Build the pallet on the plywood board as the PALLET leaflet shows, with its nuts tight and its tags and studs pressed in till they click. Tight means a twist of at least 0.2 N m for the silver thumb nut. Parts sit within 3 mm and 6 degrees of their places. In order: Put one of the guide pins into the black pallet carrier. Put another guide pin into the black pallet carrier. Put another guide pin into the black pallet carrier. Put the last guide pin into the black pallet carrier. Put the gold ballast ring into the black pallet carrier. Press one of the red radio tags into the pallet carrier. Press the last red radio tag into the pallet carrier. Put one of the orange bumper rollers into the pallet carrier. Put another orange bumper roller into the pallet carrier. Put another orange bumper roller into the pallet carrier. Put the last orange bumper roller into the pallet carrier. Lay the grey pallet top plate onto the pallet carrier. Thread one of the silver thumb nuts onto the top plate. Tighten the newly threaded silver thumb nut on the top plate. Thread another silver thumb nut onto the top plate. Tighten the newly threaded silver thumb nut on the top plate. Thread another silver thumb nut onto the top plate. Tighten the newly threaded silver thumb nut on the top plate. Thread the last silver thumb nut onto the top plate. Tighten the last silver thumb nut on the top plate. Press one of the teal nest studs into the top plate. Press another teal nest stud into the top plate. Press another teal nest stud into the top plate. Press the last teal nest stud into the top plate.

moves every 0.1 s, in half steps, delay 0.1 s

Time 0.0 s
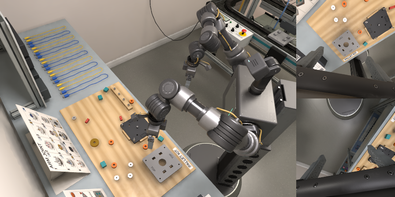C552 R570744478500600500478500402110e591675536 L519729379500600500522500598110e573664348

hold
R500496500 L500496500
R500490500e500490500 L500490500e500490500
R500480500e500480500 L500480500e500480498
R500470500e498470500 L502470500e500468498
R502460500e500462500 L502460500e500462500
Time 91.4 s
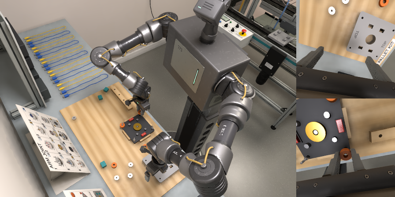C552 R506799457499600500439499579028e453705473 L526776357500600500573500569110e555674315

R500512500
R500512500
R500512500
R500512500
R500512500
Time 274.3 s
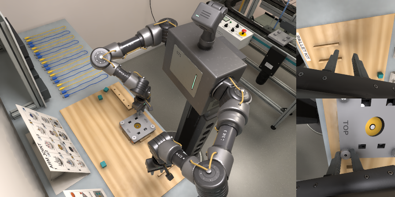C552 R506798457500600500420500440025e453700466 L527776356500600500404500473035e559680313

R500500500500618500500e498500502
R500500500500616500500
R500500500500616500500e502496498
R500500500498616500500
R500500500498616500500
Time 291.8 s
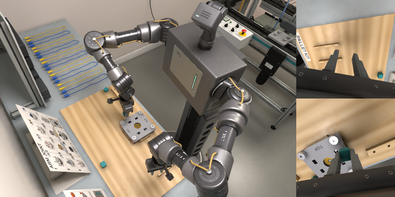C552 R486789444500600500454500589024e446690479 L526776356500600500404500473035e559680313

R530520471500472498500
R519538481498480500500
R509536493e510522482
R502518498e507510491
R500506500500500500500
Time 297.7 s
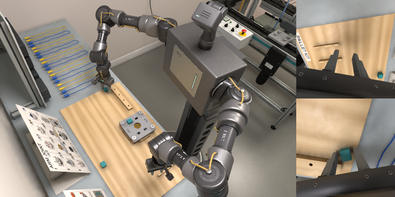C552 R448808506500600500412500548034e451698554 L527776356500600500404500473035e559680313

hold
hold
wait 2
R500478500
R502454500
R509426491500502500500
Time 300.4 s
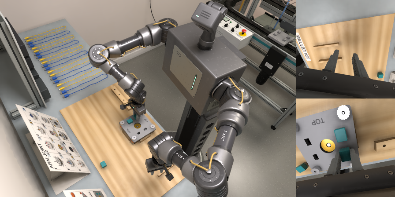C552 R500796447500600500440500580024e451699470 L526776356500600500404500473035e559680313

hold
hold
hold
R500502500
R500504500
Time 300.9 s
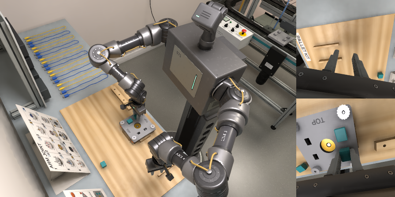C552 R500796447500600500440500580024e451699470 L526776356500600500404500473035e559680313

R500508500
R500510500
R500512500
R500512500
R500512500
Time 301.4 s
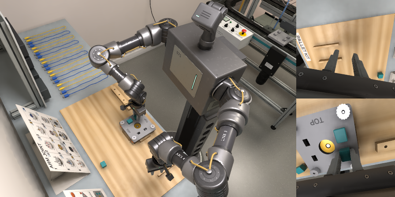C552 R500798447500600500440500580024e451702470 L526776356500600500404500473035e559680313

hold
hold
R502504500
hold
R502504500500500500514
R502504500500500500510
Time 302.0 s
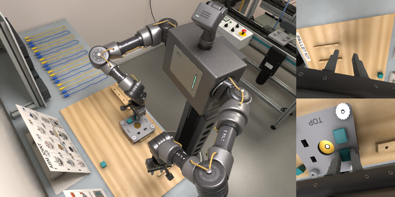C552 R500799447500600500440500580024e451702470 L526776356500600500404500473035e559680313

R502502500500500500514
R500498500
hold
hold
hold
R500488500 L502502512500496500500
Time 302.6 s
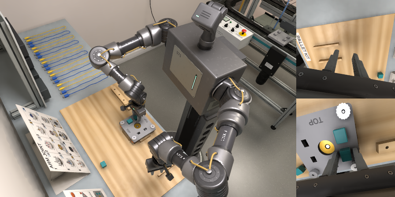C552 R500799447500600500440500580038e451702470 L527776356500600500404500473035e559680313

R498472502 L507508531500490500503
R484454512 L511514561500482500500
R462442530 L515520589500474500504
R440448549 L518524609500468500500
R424466564 L519524615500466500500e397528573
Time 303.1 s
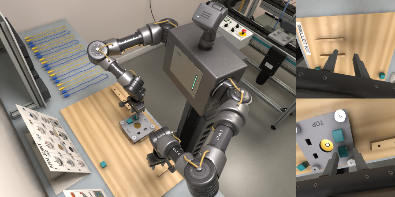C552 R497790449499600500440500580038e449694474 L529779367500600500408500461039e550683318

R417478569 L519524615500466500500
R415480567e472468629 L521526614500466500503
R417480567e484468626 L521526614500464500500
R417480567e494466628 L521526614500464500500
R417480569 L520532610500466500500e423536635
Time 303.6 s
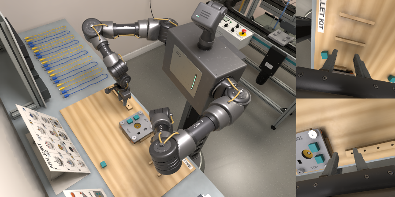C552 R476783465500600500440500580038e441685505 L533786396500600500423500436042e524692342

R415480571 L519540604500468500500e440542628
R417480569 L515546575500476500500e467546590
R418480564 L507548537
R431482552 L503538508
R451486535 L502520498502500500500
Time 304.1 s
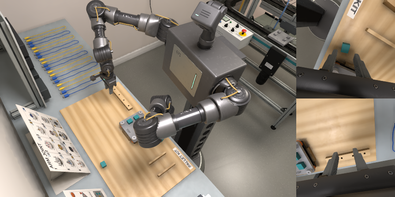C552 R455778483500600499440500580038e444679534 L537796418500600499440500420042e512703368

R471492520
R487496510
hold
hold
hold
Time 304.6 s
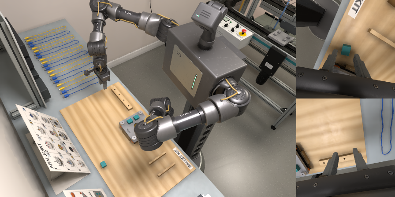C552 R448776489500600500440500580038e446678542 L537799418501600500440501420042e512706367

hold
hold
hold
R500500498
hold
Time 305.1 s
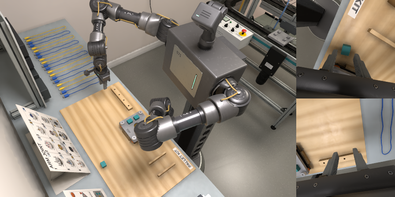C552 R448776488500600500440500580038e446678541 L537799417500600500440501420042e512706367

R502500498
hold
hold
L500518500
L500536498
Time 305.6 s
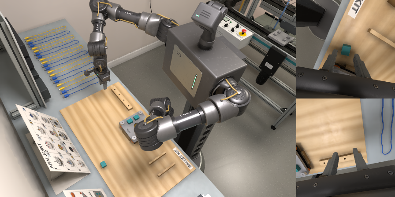C552 R448776488500600500440500580038e446678541 L537800417500600500440501420042e513707367

L502544498
L502540498
L502526500500502502500
L500510500
hold
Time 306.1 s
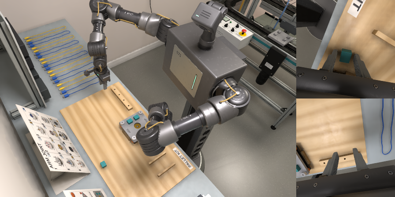C552 R448776488500600500440500580038e446678541 L537808417500600500439500421042e515714365

L500500500500500500460
R500500500 L500500500500500500460
L500500500500500500460
L500500500500500500470
hold
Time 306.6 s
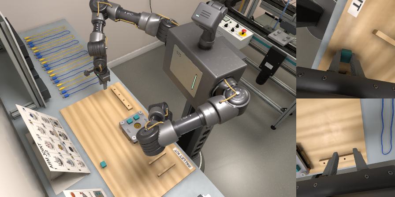C552 R448776488500600500440500580038e446678541 L537808417500600500439500421024e515714365

hold
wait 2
L500480500
L500458500500498500500
L498428500498496500500
L496414503498492500500
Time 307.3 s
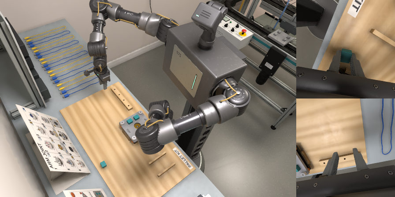C552 R448776488500600500440500580038e446678541 L537800417500600500440500420024e513707367

L489426508500480500500
L483454511500468498500
L477478511500464498500
L475492510500462500500e495480505
L475500512500462500500
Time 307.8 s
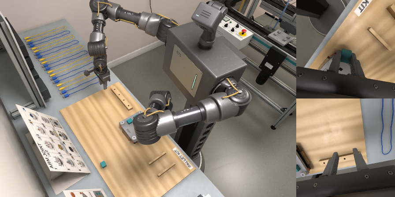C552 R448777488500600500440500580038e446678541 L532789419500600500462500407024e510695369

L477500511500462500500
L478500513500462500500
L477500511500462502500
L477500511500462502500
L477500511500462500500
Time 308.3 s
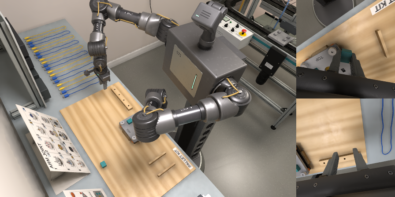C552 R448776488500600500440500580038e446678541 L527789422500600500492500400024e510695370

L477500511500462500500
L477500511500462500500
L477500511500462500500
L477500511500464500500
L477500511500464502500
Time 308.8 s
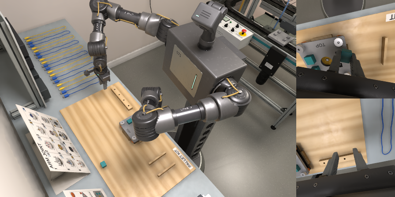C552 R448776488500600500440500580038e446678541 L520789425500600500529500404024e509695372

L475500512500462502500
L477500511500462500500
L477502511500464500500
L483520509500472500500
L489536506500480500500
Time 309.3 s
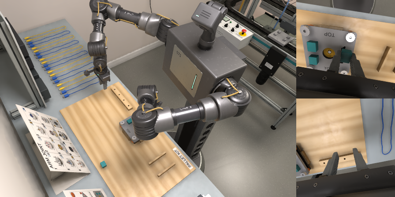C552 R448776488500600500440500580038e446678541 L515790428500600499557500418024e509697374

L496534501
L498518500
L500506500
hold
hold
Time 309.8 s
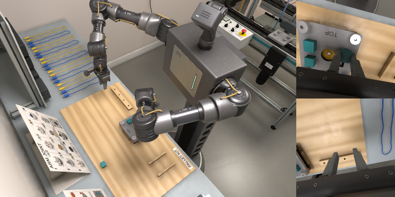C552 R448776488500600500440500580038e446678541 L514795429500600500560500420024e509701374

hold
L500502500
L500504502502500500500
L500508502
L500510500
L500512500e499500506
L500512500e499500506
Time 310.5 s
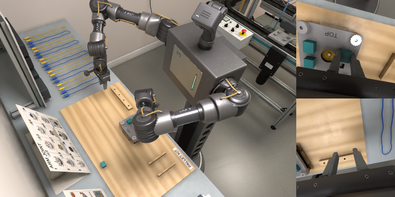C552 R448776488500600500440500580038e446678541 L514797429500600500560500420024e509702374

L500512500e501506504
L502510500e502510500
L502506500e502508500
L500506500500500500500
hold
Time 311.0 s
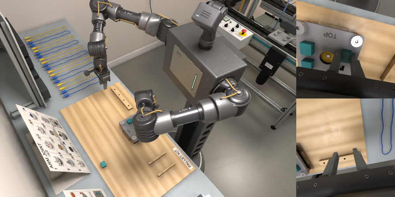C552 R448776488500600500440500580038e446678541 L514799429500600500560500420024e509703375

hold
L500502500500500500515
L500500500500500500514
hold
hold
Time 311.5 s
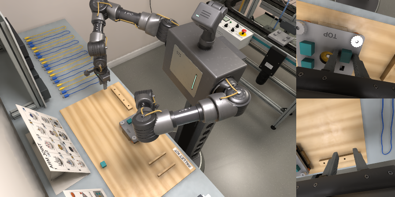C552 R448777488500600500440500580038e446678541 L514799429500600500560500420038e509703375

hold
L502496500
L500480498500498500500
L495464493500496500500
L479460479500484500500
L465468465500472500500
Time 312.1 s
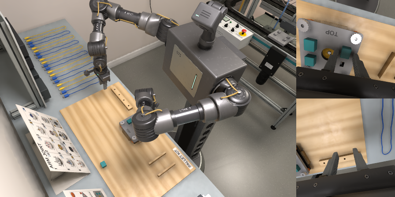C552 R448776488500600500440500580038e446678541 L513794428500600500562500421038e509700374

L455482456500464500500
L452494450500460500500
L452500450502460500500
L453500452500460500503
L453500452500462500500
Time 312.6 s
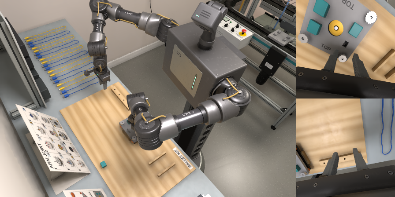C552 R448776488500600500440500580038e446678541 L502791416500600500584500445038e512696363

L453500452500462500500
L453500452500460500500
L453500452500460500500
L451500453500462502500e508494483
L453500452500462502500
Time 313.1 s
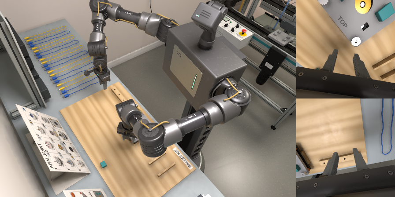C552 R448776488500600500440500580038e446678541 L488791403500600500598500481041e516696355

L453500452500460500500
L453500452500460500500
L450500451500460500500
L453500452500462500503
L453500452498462500500
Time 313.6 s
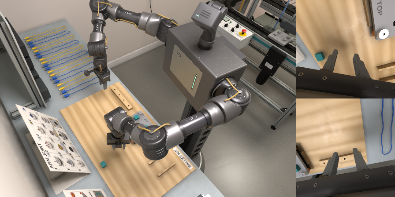C552 R448776488500600500440500580038e446678541 L476791391500600501599500515041e517696353

L453500454498462500500
L451498455500460502500
L453500454500460502500
L455510452500462500500
L457522458500466500500
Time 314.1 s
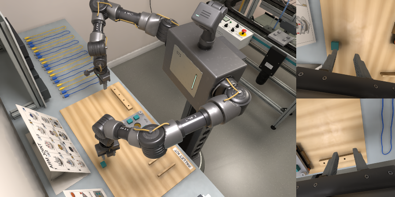C552 R448776488500600500440500580038e446678541 L464791379500600501588500548044e515699357

L472536472498478500500
L488542490
L498528498
L500510500500500502500
L500500500
